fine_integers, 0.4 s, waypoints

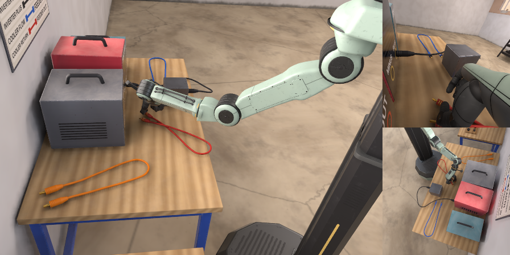R 797 -11 840, 35 -3 -94, -9 -100 0, 13, tips 22 33 129, 23 79 130, 8 53 90, -13 48 80. Base. Camera 38 995 1725, 36 -70 -61, -85 -52 8
79683,-1133,84037,30740,-1327,5569,1342,2229,3335,12860,2328,7917,13025,783,5258,9003,-1339,4829,7955,0,0,0

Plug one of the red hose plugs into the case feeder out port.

79713,-1135,81055,30277,-2068,6383,1356,2249,3237,12856,2323,7927,13028,815,5245,8956,-1336,4829,7974,-1,0,-1
